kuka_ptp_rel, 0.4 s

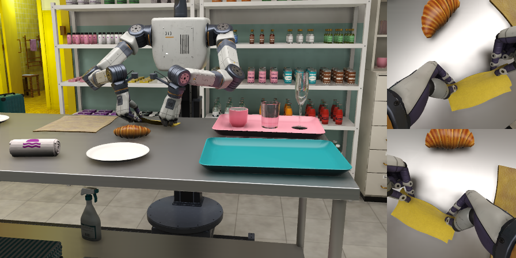R joints 46 31 -50 90 62 -88 70, 527 -95 919, -50 48 -73, 75 -18 -63, 0, tips 16 32 124, 18 47 124, 6 45 62, -10 43 56, -22 42 51. L joints 55 13 -51 67 61 -93 38, 559 32 920, -66 -19 -73, -75 19 63, 0, tips 16 -40 124, 16 -53 126, 6 -45 63, -10 -43 56, -22 -42 51. Torso joints 771. Base. Camera 2134 417 1288, -96 -16 -24, -17 99 -1

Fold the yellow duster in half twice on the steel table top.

R: PTP_REL {A1 0.53, A2 1.72, A3 -1.71, A4 3.78, A5 -4.08, A6 2.84, A7 1.69}
R: GRIP(24.6)
R: SET_thumb({thumb_x -2.2, thumb_y -27.2, thumb_z 4.6})
R: SET_index({index_x -5.0, index_y 41.4, index_z 6.5})
R: SET_middle({middle_x 0.0, middle_y -2.0, middle_z 9.7})
R: SET_ring({ring_x 0.1, ring_y -1.1, ring_z 7.2})
R: SET_little({little_x 0.8, little_y -2.1, little_z 7.1})
L: PTP_REL {A1 -1.14, A2 1.70, A3 0.36, A4 4.71, A5 -2.31, A6 3.42, A7 0.67}
L: GRIP(28.5)
L: SET_thumb({thumb_x -4.2, thumb_y 54.5, thumb_z 15.6})
L: SET_index({index_x -8.3, index_y -58.8, index_z 17.2})
L: SET_middle({middle_x 0.0, middle_y -0.4, middle_z 9.0})
L: SET_ring({ring_x 0.6, ring_y 2.2, ring_z 8.7})
L: SET_little({little_x -0.5, little_y 2.6, little_z 5.5})
